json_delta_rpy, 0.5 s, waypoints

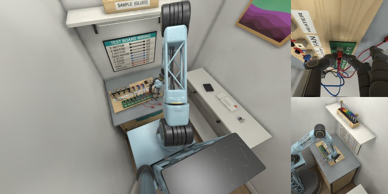R 542 -98 60, -2 53 -85, -100 -3 0, 8, tips 0 -16 175, 30 99 175, 0 16 177, -30 95 176. Base. Camera 5 177 900, 50 -20 -84, -37 -93 0

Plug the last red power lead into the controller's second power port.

{"arm": {"position": {"x": 0.0, "y": -4.5, "z": 7.4}, "rotation": {"roll": 0.0, "pitch": -0.1, "yaw": 0.0}, "grip": 0.07, "thumb": {"thumb_x": 0.0, "thumb_y": -1.1, "thumb_z": 0.1}, "index": {"index_x": 0.0, "index_y": -0.2, "index_z": 0.1}, "middle": {"middle_x": 0.0, "middle_y": 1.5, "middle_z": 0.3}, "ring": {"ring_x": 0.0, "ring_y": -0.2, "ring_z": 0.1}}, "base": {"forward": 0.1, "left": -0.1, "turn_left": 0.0}}
